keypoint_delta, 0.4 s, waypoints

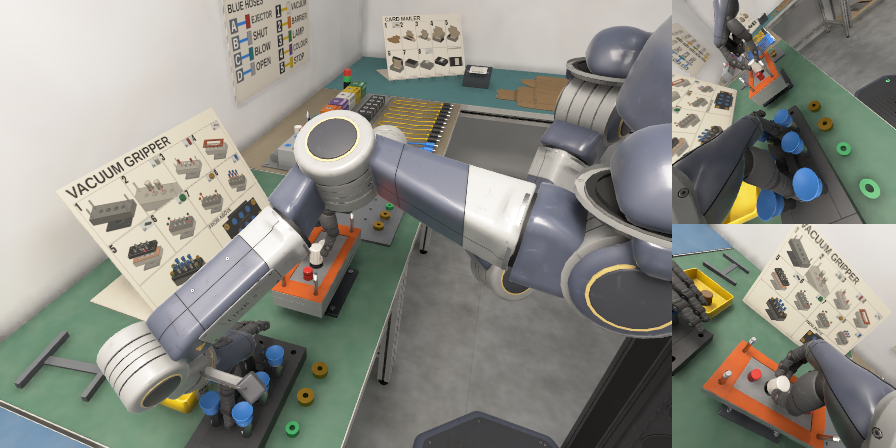R -36 490 620, 0 100 0, -94 0 34, 17, tips 15 30 124, 24 61 125, 7 64 125, -10 43 56, -22 41 51. L -136 564 375, 4 100 2, -30 3 -95, 96, tips 17 1 125, 20 -91 126, 5 -153 102, -18 -145 97, -38 -123 85. Base. Camera 1411, 0 57 82, 100 0 0

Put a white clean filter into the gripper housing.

R501510500486499505513499496t501518494i498491497m499489496r500500500l501499501 L500500500501499504499499495t501489502i500510500m500501500r500500500l500500500 B500500500
